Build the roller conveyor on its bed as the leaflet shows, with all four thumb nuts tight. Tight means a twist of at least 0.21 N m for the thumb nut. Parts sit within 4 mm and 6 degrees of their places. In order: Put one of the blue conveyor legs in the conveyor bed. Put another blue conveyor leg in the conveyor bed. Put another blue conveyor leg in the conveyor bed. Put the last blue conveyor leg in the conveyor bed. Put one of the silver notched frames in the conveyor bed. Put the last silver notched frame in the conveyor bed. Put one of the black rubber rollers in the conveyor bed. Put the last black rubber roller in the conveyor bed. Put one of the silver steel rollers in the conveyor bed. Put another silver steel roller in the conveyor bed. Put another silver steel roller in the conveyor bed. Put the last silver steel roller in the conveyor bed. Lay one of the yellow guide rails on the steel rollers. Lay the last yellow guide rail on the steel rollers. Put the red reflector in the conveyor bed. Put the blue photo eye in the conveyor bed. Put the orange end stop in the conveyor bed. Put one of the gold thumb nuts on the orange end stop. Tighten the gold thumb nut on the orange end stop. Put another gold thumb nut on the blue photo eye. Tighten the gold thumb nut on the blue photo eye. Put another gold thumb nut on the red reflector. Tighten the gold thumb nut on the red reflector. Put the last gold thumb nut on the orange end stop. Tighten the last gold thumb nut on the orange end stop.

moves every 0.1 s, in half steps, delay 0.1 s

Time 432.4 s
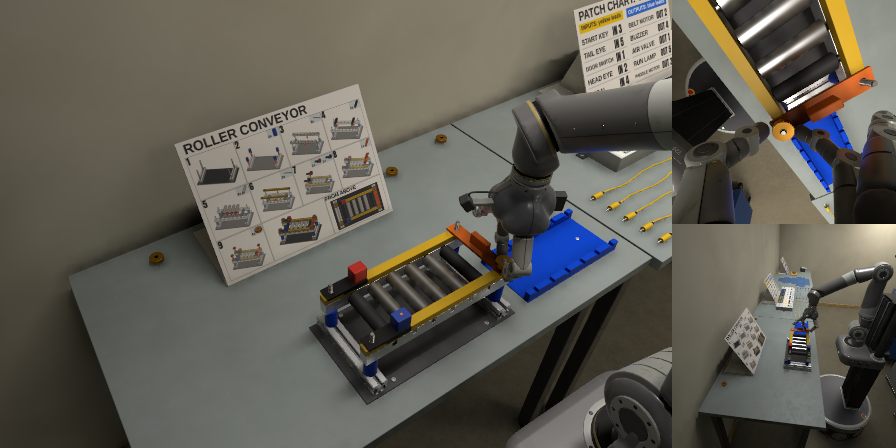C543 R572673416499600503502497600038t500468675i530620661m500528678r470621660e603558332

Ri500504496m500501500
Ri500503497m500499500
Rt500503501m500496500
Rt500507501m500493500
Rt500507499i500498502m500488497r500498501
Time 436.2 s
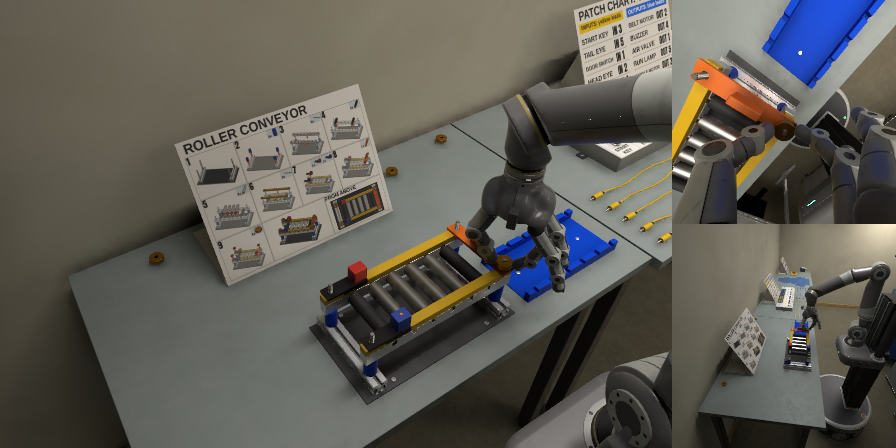C543 R573673417503600500592497461029t500474675i530596675m500526678r470594676e600558336

Rt500497500m500503500
R500500500
hold
Rt500499499
Rt500499499
Rt500498500i500507497r500507497
Ri500515492m500501500r500518490
Rt500498501i500517490r500520489
Rt500498501i500516489m500501500r500518488
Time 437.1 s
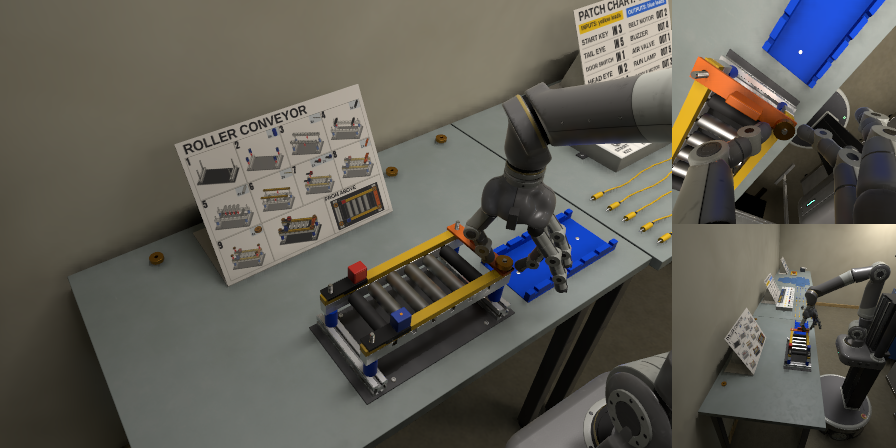C543 R573673417503600500592497461035t500470675i530606671m500529678r470606671e600558336

Ri500514490r500513490
R500500500500482500500r500505496
R500500500500446500500r500506495
R500500500500422500500t500499500i500501499
R500500500500416500500i500501499r500504496
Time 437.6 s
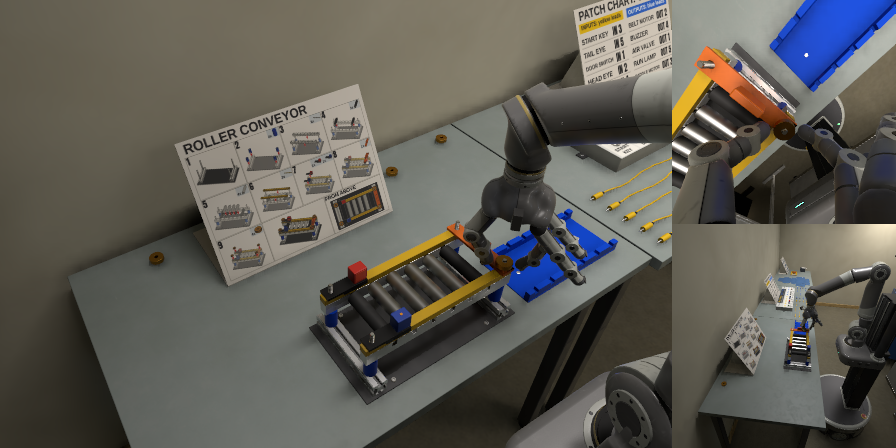C543 R573673417503600501599497487037t500469676i530623659m500529678r470621660e601558335

R498500499500416500500i500502498
R501500498500416500500i500503497r500503497
R501500498500418500500r500503497
R500500500500418500500i500504497
R500500500500416500500
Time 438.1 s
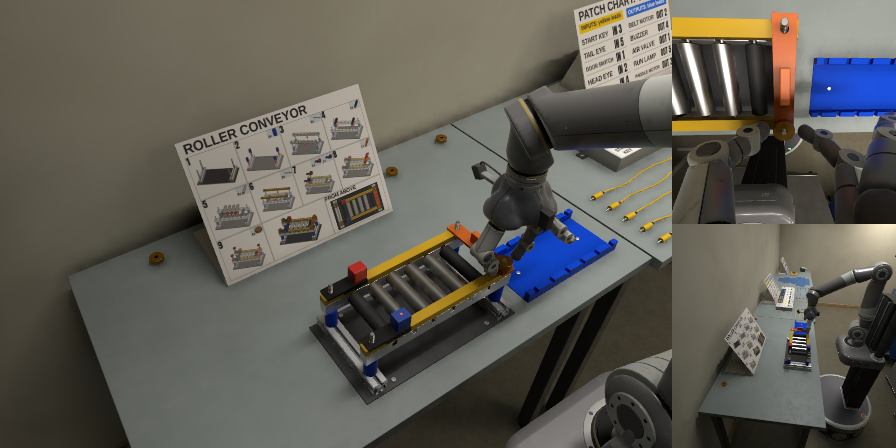C543 R572673417501600503577497563038t500468676i530622660m500529678r470621661e602558333

R500498500500416500500i500502498r500503497
R498498499500416500500
R500500500500416500500r500503497
R500500500500436500500r500503497
R503500500498472499500r500503497
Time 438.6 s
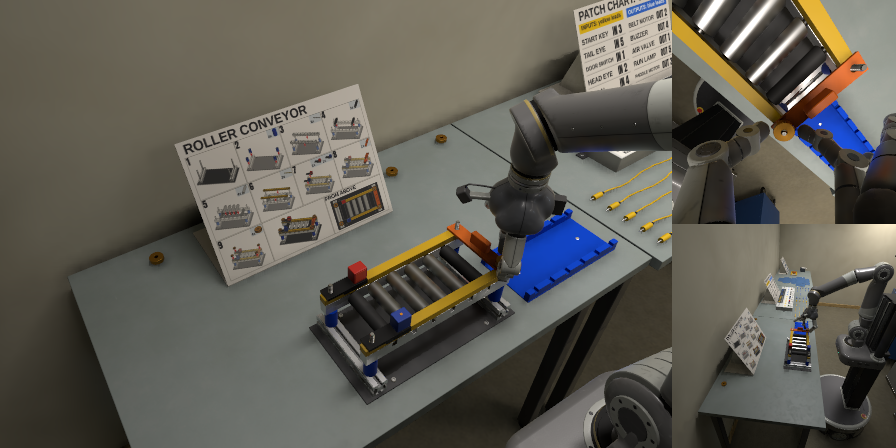C543 R572673417499600503508497600038t500468676i530625657m500529678r470619662e603558332

Rr500506494
R500500500500500500500
hold
hold
hold
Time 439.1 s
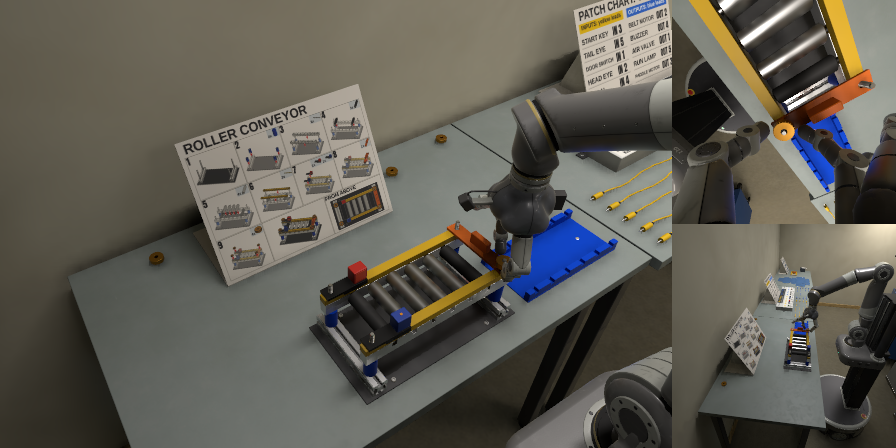C543 R572672417499600503501497600038t500468676i530625657m500529678r470619662e603558332

R499500502
R497500500t500504500m500496500
Rt500505500m500495500
hold
Rt500505500m500495500
Rt500505500m500495500
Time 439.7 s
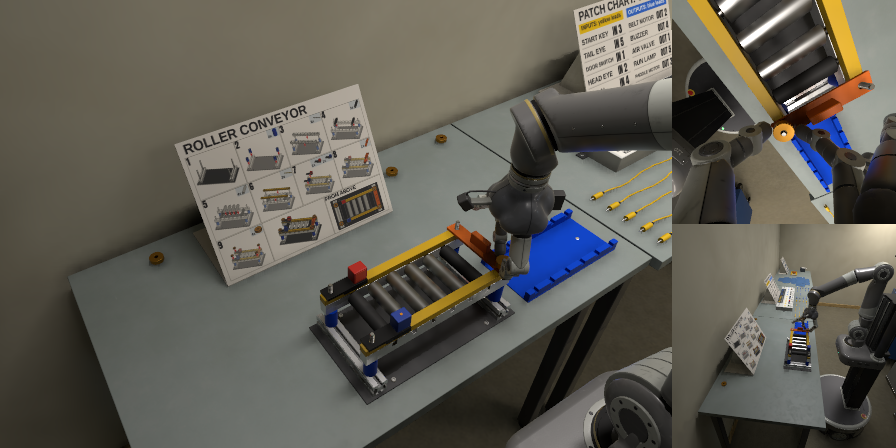C543 R571672417499600503502497600029t500473676i530625657m500525678r470619662e603558332

Rt500501500m500499500
Rt500509497i500497503m500485495r500504497
Rt500518493i500493506m500471487r500501500
R500502500500506500500t500522490i500493506m500466483r500496503
R500500500500536500500t500520491i500492506m500469485r500491507
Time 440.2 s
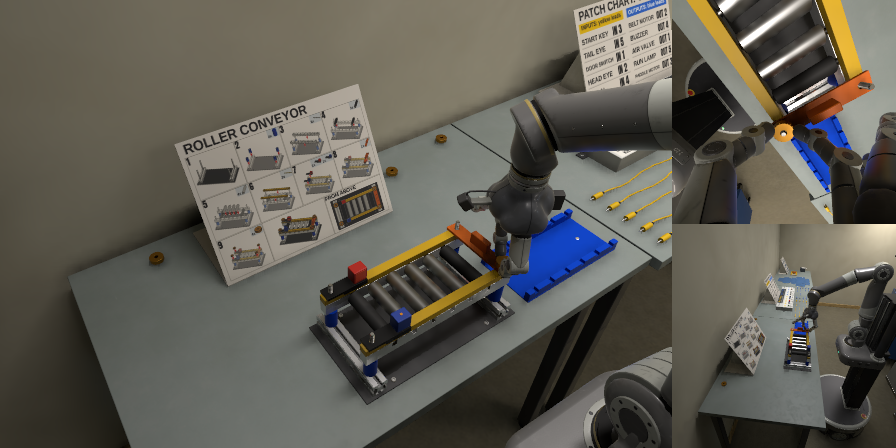C543 R571673417499600503503497600023t500476675i530619662m500522677r470619662e603558332

R500500500500568500500t500520492i500492506m500469486r500492506
R502500501500582500500i500492506m500468486r500495503
R502500501500584500500t500520492i500492505r500498501
R502500501500586500500i500492505
R501500498500584500500i500493504r500503498
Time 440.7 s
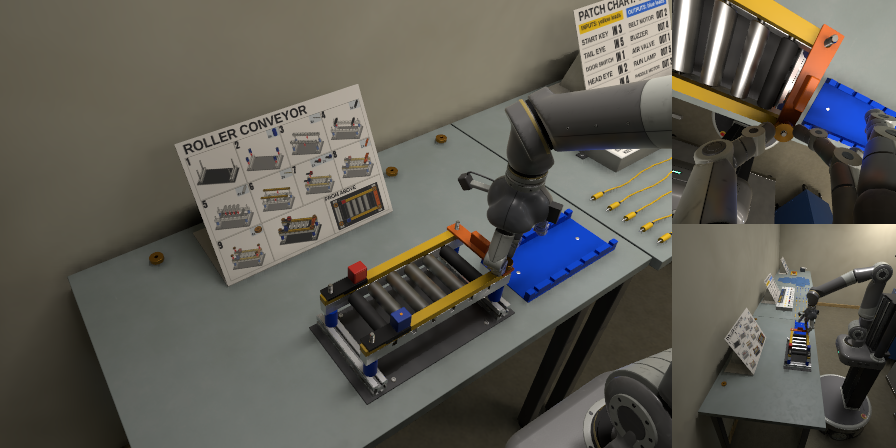C543 R572673417501600503571497571022t500476675i530607670m500522677r470604673e602558334

R501500498500584500500i500492504
R503500500500584500500
R503500500500584500500t500520493i500494503
R501500498500584500500i500494503m500469486
R501500498500584500500
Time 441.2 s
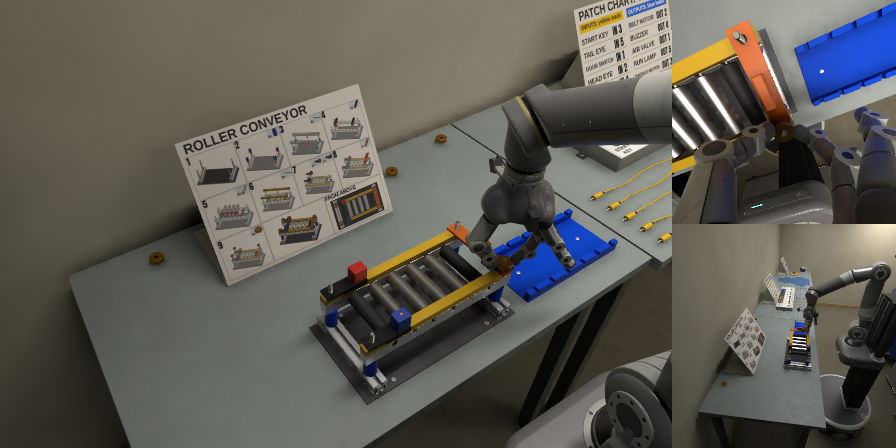C543 R573673418503600501600497497023t500476675i530597675m500522677r470605672e601558335

R501500498500578500500
R502500501500546500500t500519493m500470487
R502500507500516500500
Rt500519493m500472488
Rm500473489
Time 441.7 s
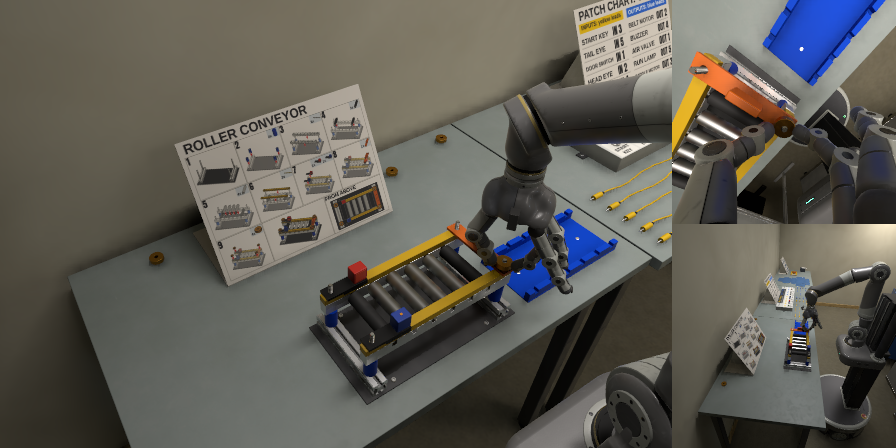C543 R573673416502600499592497462024t500475676i530595676m500522677r470605672e600558336

R505500509t500518493
hold
Rt500514495m500480492r500502498
Rt500505499m500493498r500501499
Rt500499500m500501500r500501500
Rt500498500m500502500
R504500508t500497500m500503500
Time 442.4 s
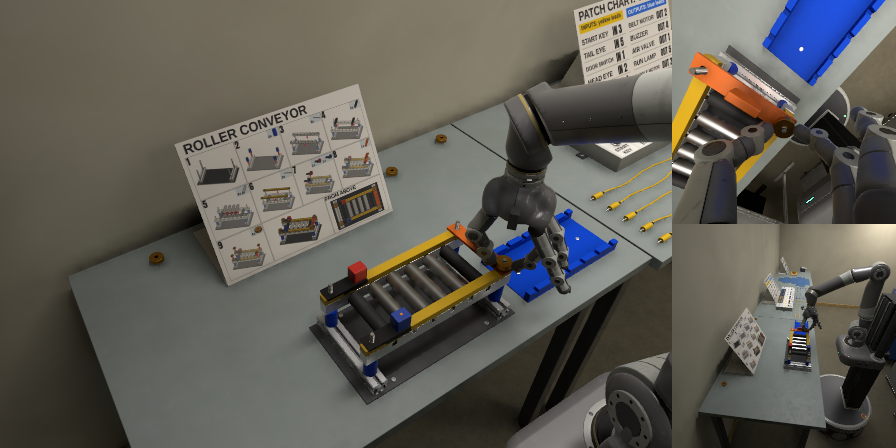C543 R573673417502600499592497462028t500472676i530595676m500524678r470603673e600558336

Rt500497500m500504500
Rt500496499i500515492m500505500r500511493
Ri500519489r500513491
Rt500498499i500519489r500514489
Ri500516489r500509492
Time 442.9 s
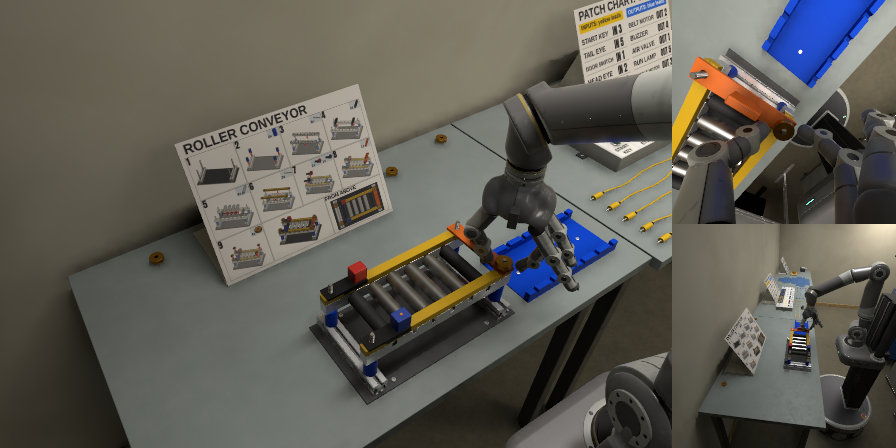C543 R573673417503600499592497461039t500467676i530612667m500529678r470615665e600558336

R502500501501494498500i500511491r500509492
R500500500500464500500i500507494r500508493
R498500499500432500500i500505496
R498500499502418501500t500501500
R498498499502416501500r500503497
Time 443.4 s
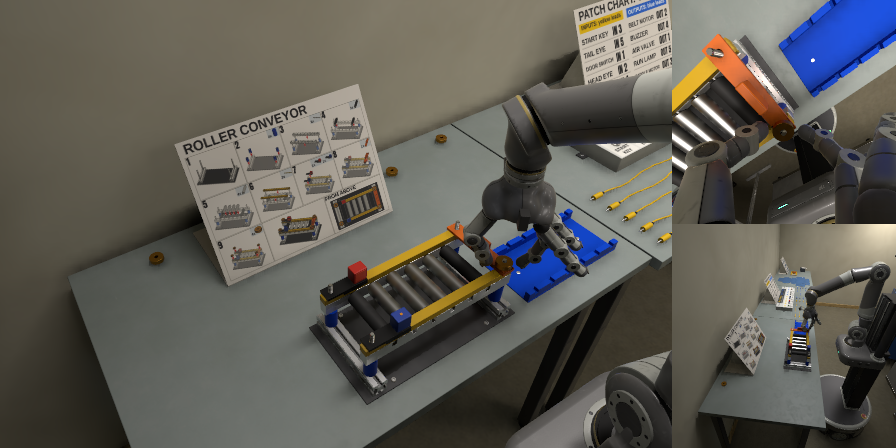C543 R573673417503600501600497504040t500467675i530623659m500529678r470620661e601558335

R500498500500418500500r500503497
R500500500498418499500
R498502499500416500500r500503497
R500500497500416500500r500506494
R501500498500416500500
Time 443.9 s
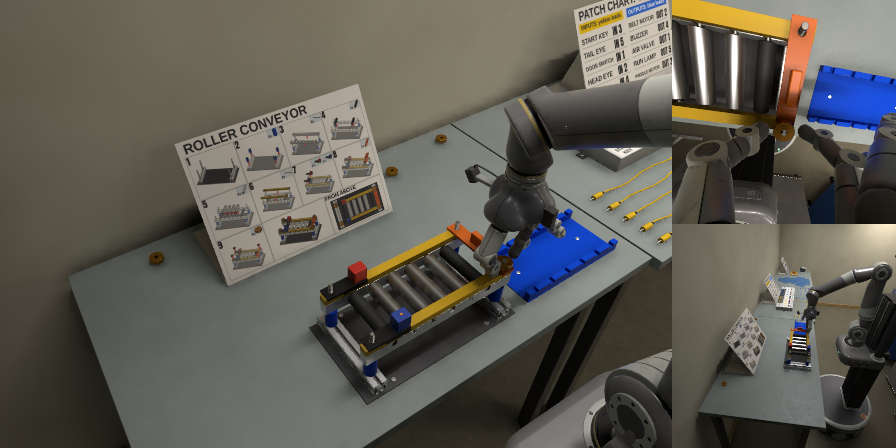C543 R572673417501600503566497575039t500467675i530623659m500529678r470618663e602558333

R500500500500418500500r500507494
R498500499500418500500
R498500499500422500500r500504497
R500500500500452500500r500503497
hold
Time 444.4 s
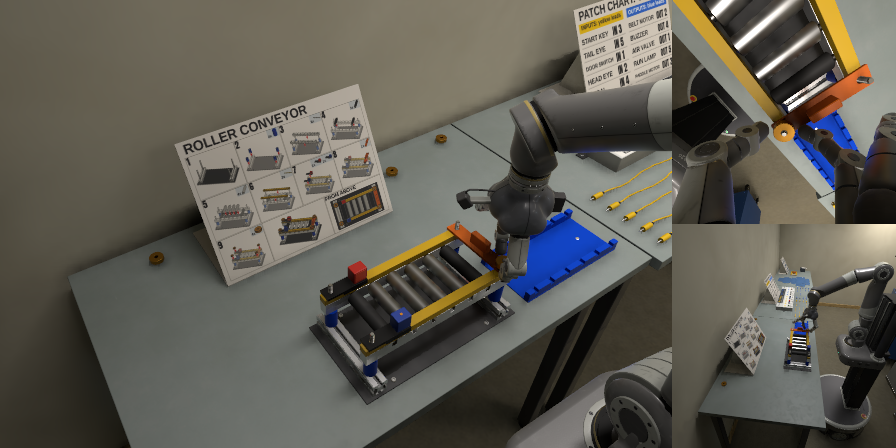C543 R572673417499600503502497600039t500467675i530623659m500529678r470623658e603558332

hold
hold
R500500500500500500500t500507500m500495500
Rt500510500
Rt500506500
Rt500504500m500495500
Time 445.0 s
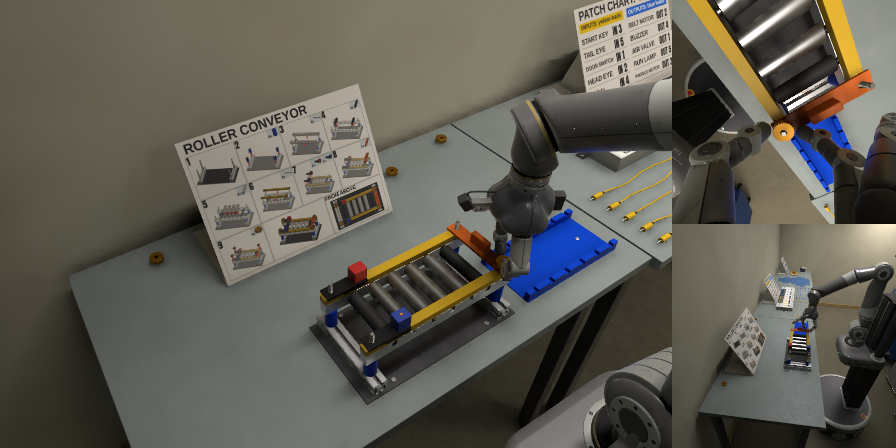C543 R572673417499600503502497600029t500474676i530623659m500526678r470625657e603558332

Rt500499500
Rt500505499i500501499m500493498r500499501
Rt500516495i500498501m500477491r500494505
Rt500526489i500494505m500464482r500493506
R500500500500520500500i500492506r500492506
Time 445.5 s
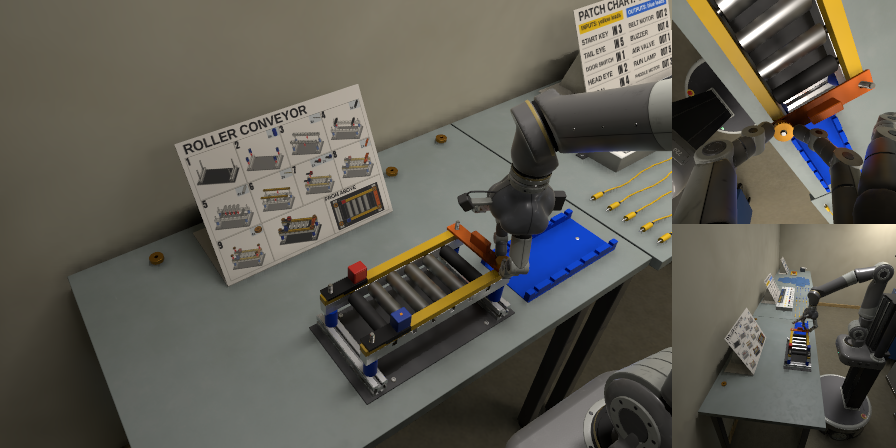C543 R572673417499600503502497600023t500476675i530618663m500522677r470620660e603558332

R500500500500554500500t500524490i500493505m500466484r500492506
R500498500500576500500t500521492i500496503m500468486r500492506
R500498500500584500500i500499501m500469486r500492505
R502498501500584500500t500520493m500470487r500492505
R502498501499584502500t500519493m500471487r500492505
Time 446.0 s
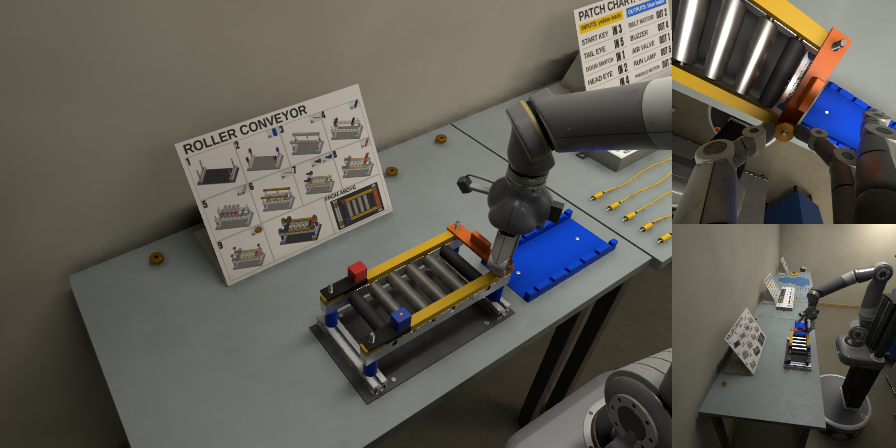C543 R572673417501600503564497577023t500476675i530609670m500522677r470608669e602558333

R502498501500584500500i500499500m500472488r500492505
R502500501500584500500t500518493m500473488r500492505
R503500500500584500500i500499500m500474489r500493504
R503498500500584500500i500495503
R502500501500584500500i500493504
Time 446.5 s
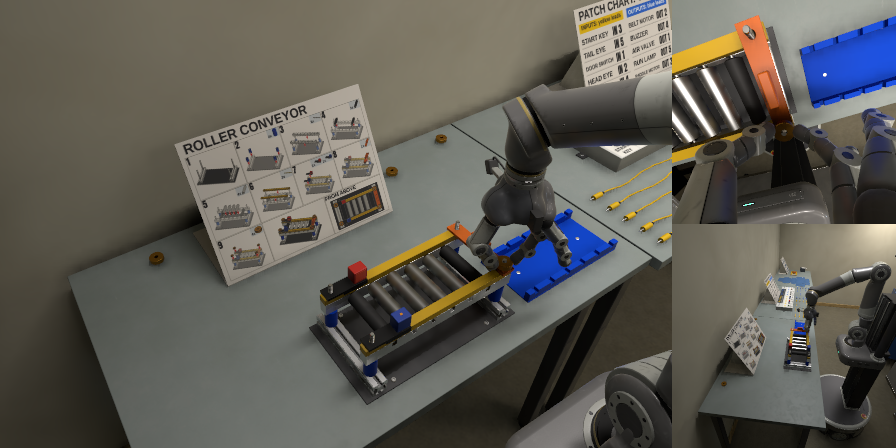C543 R573673418503600501600497506023t500476675i530606671m500522677r470598675e601558335

R503500500500584500500
R503498500500566500500
R502500501500532500500t500517494i500497501m500475490r500499500
R502500501
Ri500497501m500474489r500499500
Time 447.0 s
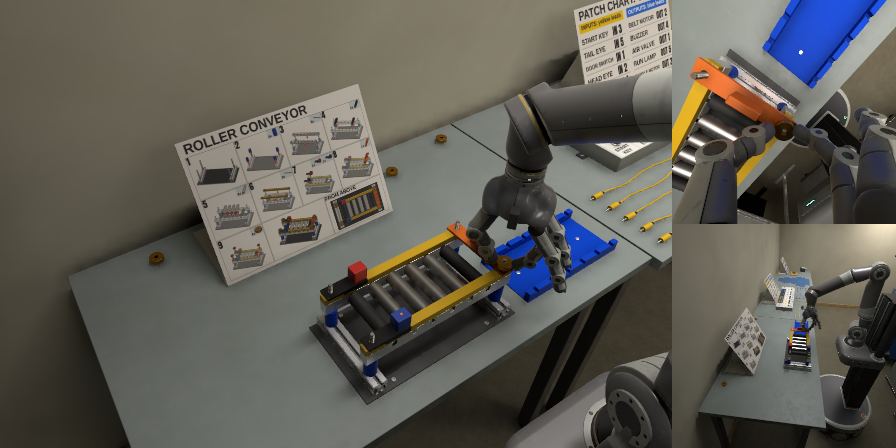C543 R573673417503600500592498461023t500476675i530598675m500522678r470596676e600558336

Ri500497501r500499500
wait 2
Rt500509497m500487495
Rt500499500i500501500m500499500
Rt500498500m500501500
Rt500498500m500502500
Rt500497500m500503500
Rt500495500i500508496m500505500r500509496
Rt500494500i500516490r500519490
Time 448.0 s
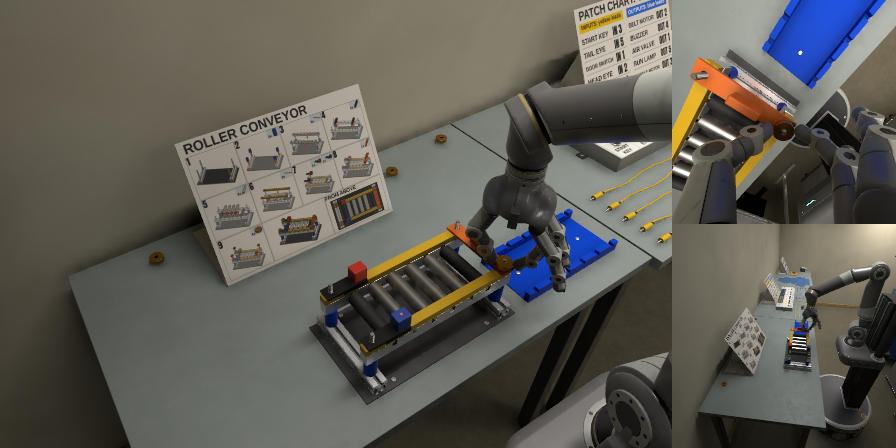C543 R573673417503600500592497461030t500472676i530597676m500525678r470595676e600558336

Rt500496500i500520487m500503500r500520488
Ri500516489r500515489
Ri500512492m500501500r500512491
R500502500500480500500i500508494r500509493
R498500499500446500500i500505496
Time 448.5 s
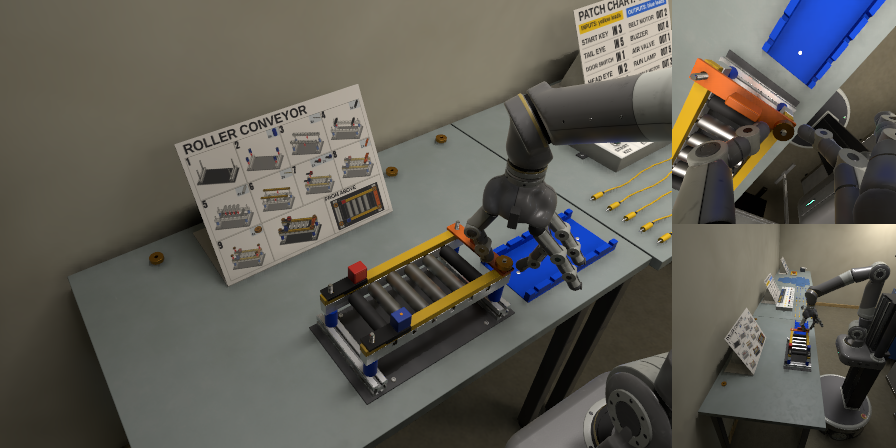C543 R573673418503600500593497463038t500468676i530621660m500529678r470621660e600558336

R498500499500424500500r500502498
R498498499500416500500i500501499
R498498499500416500500
R498500499500416500500r500503497
R500502500500416500500
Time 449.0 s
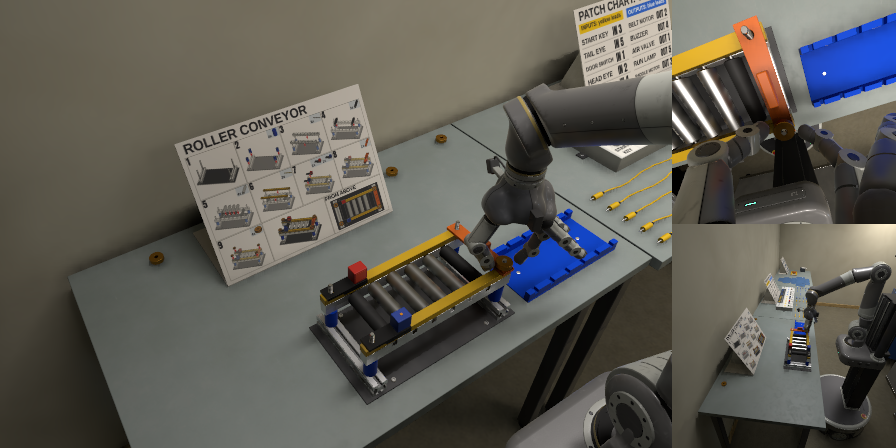C543 R572672417502600502593497536038t500468676i530624658m500529678r470622659e601558334

R500500500500418500500
R501500498500418500500i500502498
R500500497500416500500
R498498499500416500500
R498498499500418500500
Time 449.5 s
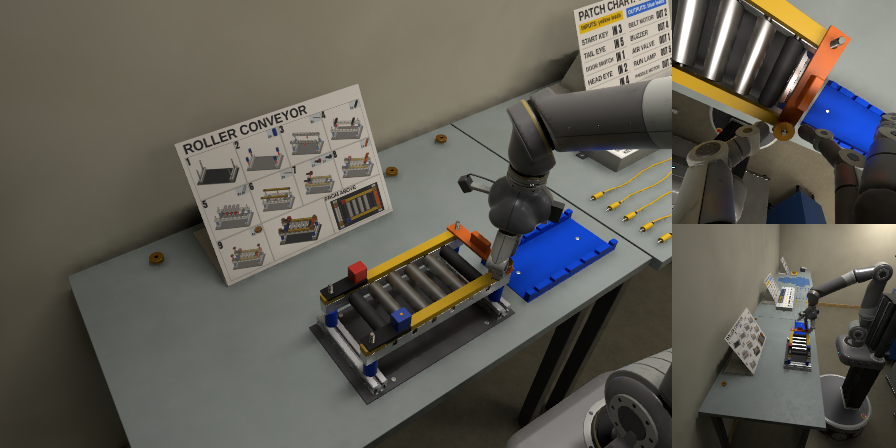C543 R572673417500600503538497593038t500468676i530623659m500530678r470622659e603558332

R498500499500436500500
R500502500500470500500
hold
hold
hold
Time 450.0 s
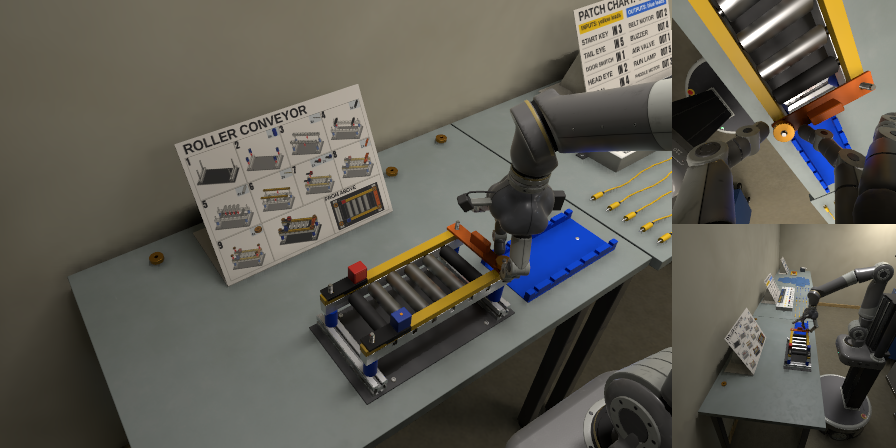C543 R571673416499600503502497600038t500468676i530623659m500530678r470622659e603558332

Rt500508500i500502498m500495500r500502498
Rt500510500
Rt500504500m500495500
Rt500504500m500495500
Rt500501500m500499500
Rt500510497i500501499m500485495r500501499
Rt500518493i500497503m500473488r500497502
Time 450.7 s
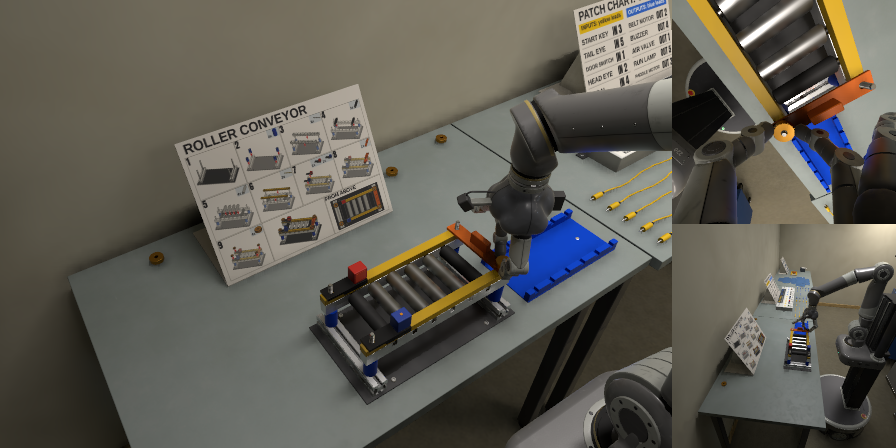C543 R571673416499600503502497600027t500474676i530622660m500524678r470621660e603558332

Rt500522491i500493506m500469485r500494505
R502498501500520500500t500520492i500491507m500471487r500493505
R502498501500554500500t500521492i500492506m500470487r500495504
R504498501500578500500i500494504m500469486r500496503
R506498499500584500500i500495503r500499501
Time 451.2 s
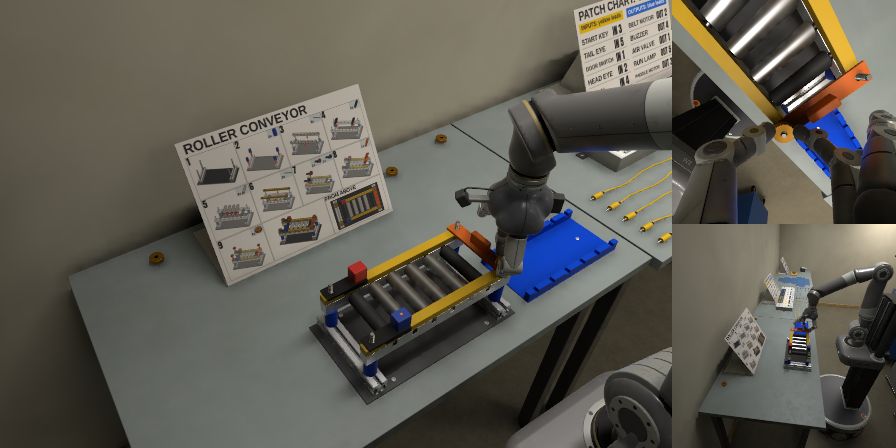C543 R571673417500600503528497596022t500477675i530612668m500522677r470609670e602558333

R504498501500586500500i500495503m500470487
R502498501500586500500t500520492i500494504r500499500
R505500497500586500500i500494504m500472488
R507500495500586500500t500519493r500498501
R504500498498586499500t500518493i500499500m500473489r500494503
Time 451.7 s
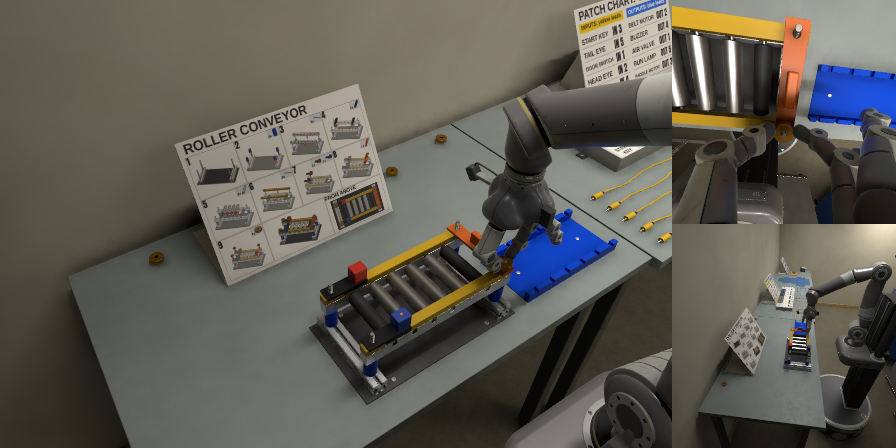C543 R572672418502600503589497545022t500477675i530604673m500522677r470607670e601558334

R505502497498586499500
R505504494500586500500i500500499m500474489r500495503
R504506498500586500500i500497501m500475490r500495503
R501510498497566500500t500513495i500495502m500483494r500496502
R499514494497530500500t500505499m500486495r500499500
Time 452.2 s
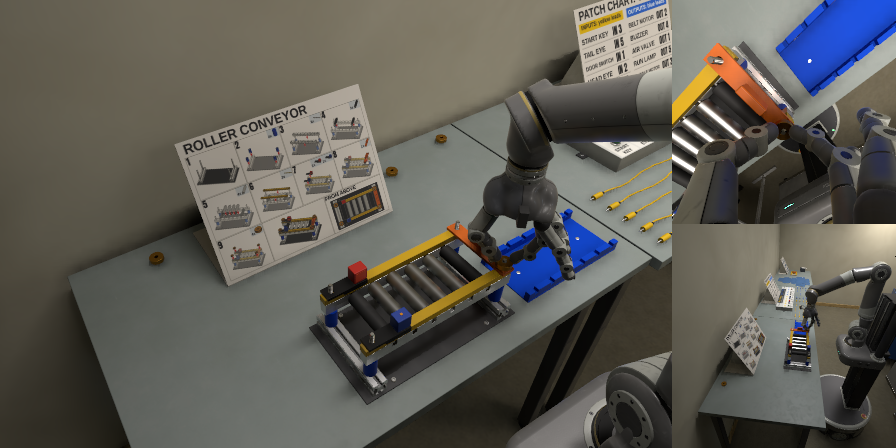C543 R574671418503600501595498468008t500485672i530601673m500516675r470600675e600558335

R498514496498508499500t500505499i500497501m500485495
Rt500504499i500497501m500487495r500499500
Rt500503500m500489496r500497501
Rt500501500i500498501m500490497r500496502
Rm500492497
Rt500499501i500502499m500494498r500501499
Rt500493502i500513494m500501500r500514493
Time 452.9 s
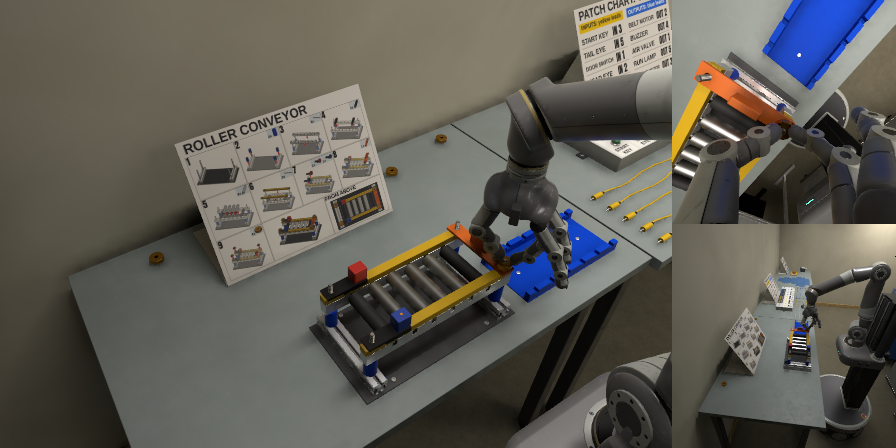C543 R574671418503600501592497461008t500485672i530595676m500516675r470595676e600558335

Rt500486503i500522487m500510502r500521488
Rt500483504i500521487m500513503r500520487
Rt500481505i500516489m500515504r500513490
Rt500478506i500510492m500508502r500511491
Rt500476506m500502500r500507494
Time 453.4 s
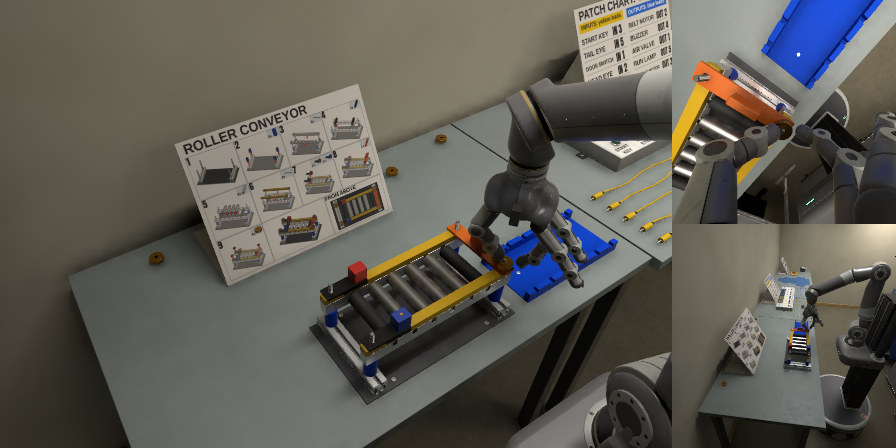C543 R574671418503600501592497460024t500482671i530622660m500530678r470619662e601558335

Rt500474507i500503497
R496508499498480499500t500485504
R500500497500446500500t500501500
R498500499500422500500t500508499i500503497
R498500499500416500500t500509498i500504496
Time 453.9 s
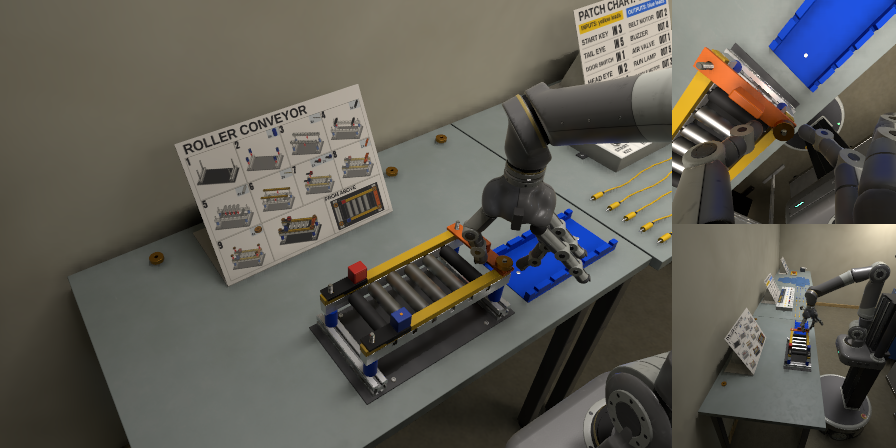C543 R573673417503600501599497487046t500460677i530622659m500530678r470625657e601558335

R498500499500416500500
R500498500500416500500
R500500500500416500500
R500502497500416500500t500501500
R500500497500418500500
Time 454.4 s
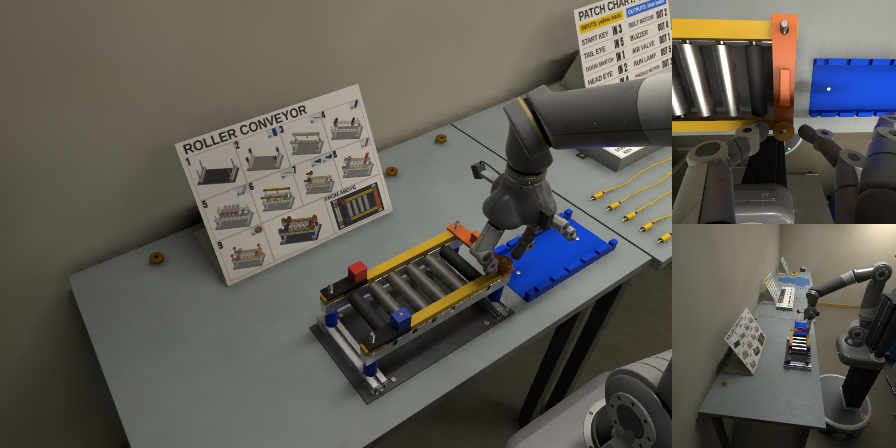C543 R572673417502600503577497564040t500467676i530622659m500530678r470625657e602558333

R500498500500418500500
R500500500499416502500
R500500500499416502500
R498500499500436500500
R500500500500472500500
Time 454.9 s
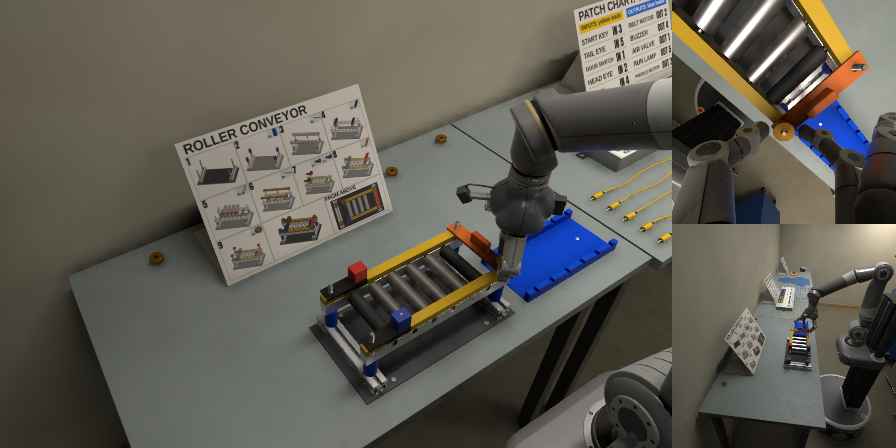C543 R572673417499600503508497600039t500468676i530622659m500530678r470625657e603558332

R500500500500494500500
hold
hold
R500502500500514500500
R502502501500528500500
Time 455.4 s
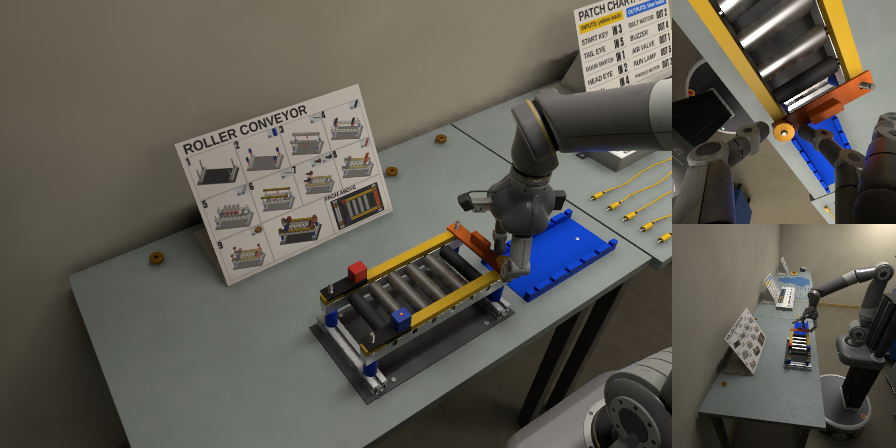C543 R571673417499600503506497600039t500468676i530622659m500530678r470625657e603558332

R500502500500532500500
R500500500500530500500
R500500500500518500500
hold
hold
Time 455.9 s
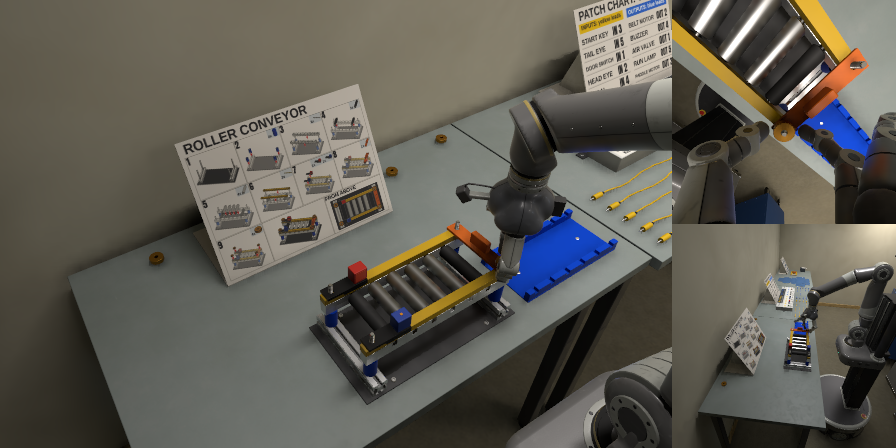C543 R572673417499600503526497597039t500468676i530622659m500530678r470625657e603558332

R500502500
Rt500504500i500503497m500496500
R502502501t500505500m500495500
Rt500505500
Rt500505500i500503497m500501500
Rt500505500
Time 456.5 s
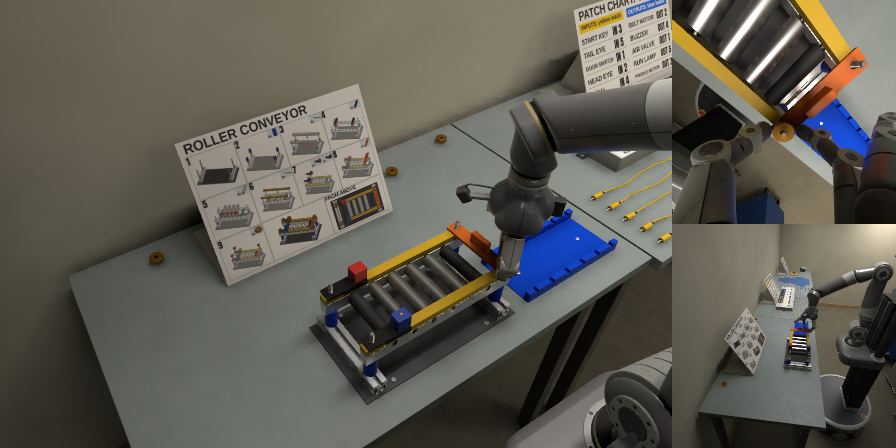C543 R572673417499600503526497597031t500473676i530621660m500527678r470625657e603558333

Rt500501500m500498500
Rt500507497i500502498m500486496r500497503
Rt500516493i500499501m500471489r500493506
R497500500t500526488i500496503m500458479r500493506
Ri500493505m500463482r500492506
R500498500500502500500t500526489i500492506m500462482r500492506
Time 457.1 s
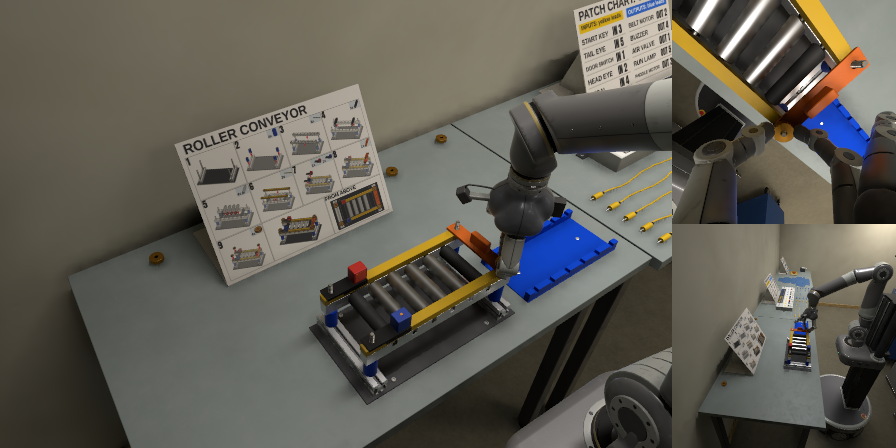C543 R572674417499600503526497597022t500476675i530617663m500522676r470618662e603558333

R499498502500516500500i500492505r500492506
R499498502500530500500i500492505r500492505
R499500502500536500500i500493505m500463482r500492505
R499500502500536500500t500525489i500492505m500464482r500492505
R500500500500536500500t500524490i500495503m500465483r500492505
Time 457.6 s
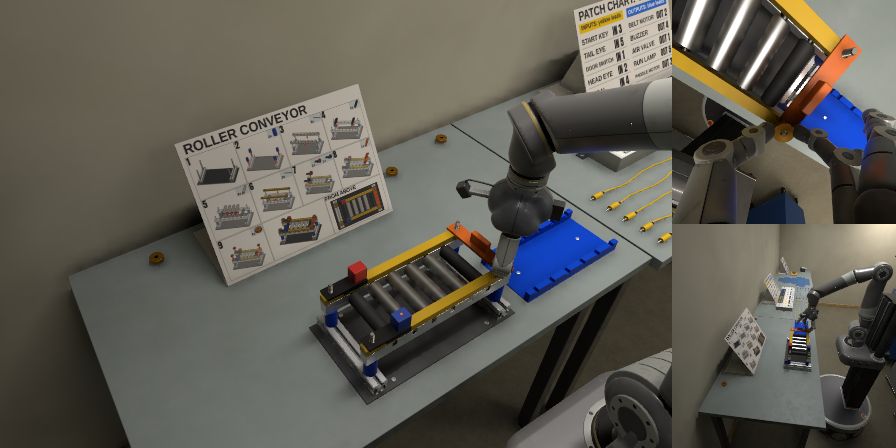C543 R572673417500600503546497589022t500476675i530606671m500521677r470606671e602558333

R500500500500538500500i500500499r500493503
R500500500500538500500i500500499r500496502
R500500500500538500500i500498501r500497501
R501500498498538499500i500494503r500496502
R504500495497534500500
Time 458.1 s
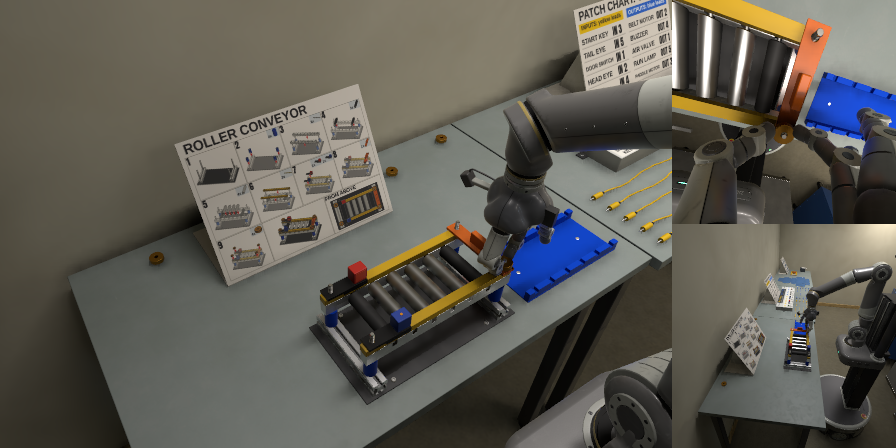C543 R571673418501600504574497567021t500477675i530601674m500521677r470598675e601558334

R505500494499522502500t500522491m500467484
Rt500521492i500497501m500467485r500499500
Rt500520492m500468485
hold
R505500494498502499500t500515494m500476490
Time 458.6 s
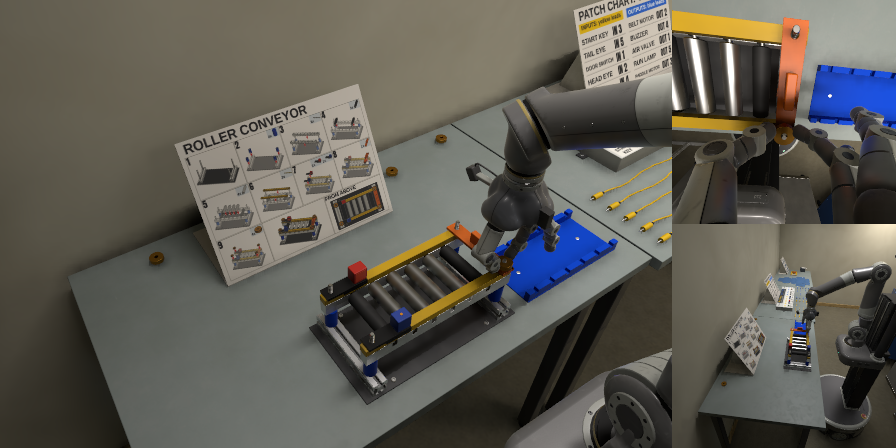C543 R571673418501600503581497558021t500477675i530595676m500521677r470594676e601558334

Rt500505498m500491497
Rt500499500i500501500m500501500
Rt500498500m500502500
Rt500497500m500502500
Rt500496500m500503500
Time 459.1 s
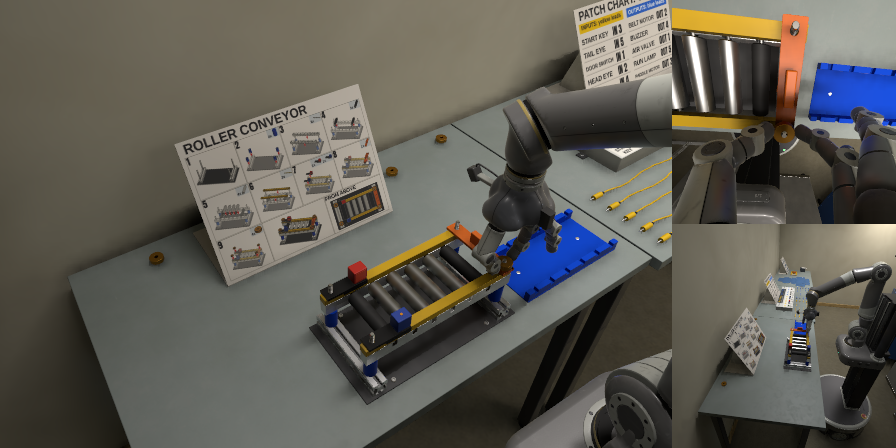C543 R572673417501600503582497557028t500474675i530596676m500525677r470595676e601558334

Rt500495500i500514492m500504500r500514493
Ri500517490r500517491
Rt500497501i500516490r500517490
Ri500516489r500516489
Ri500513490m500501501r500513490
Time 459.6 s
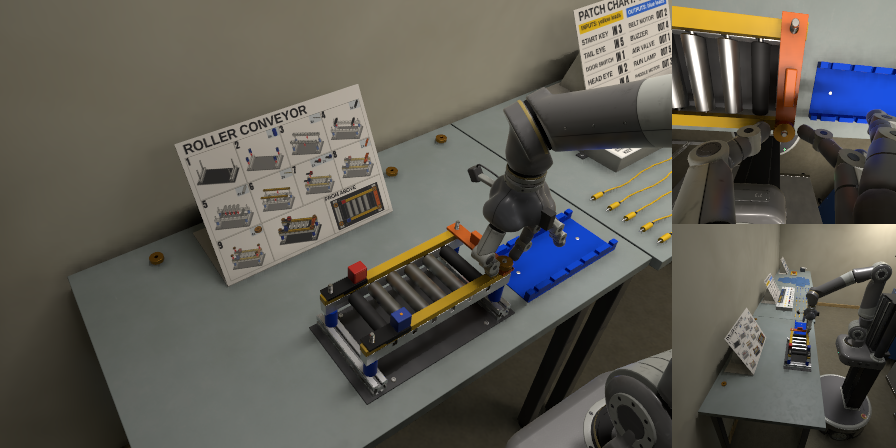C543 R572673417502600503582497557037t500469676i530616664m500529677r470615665e601558334

Rr500509492
Ri500503497
Ri500504496r500505496
Rr500505496
hold
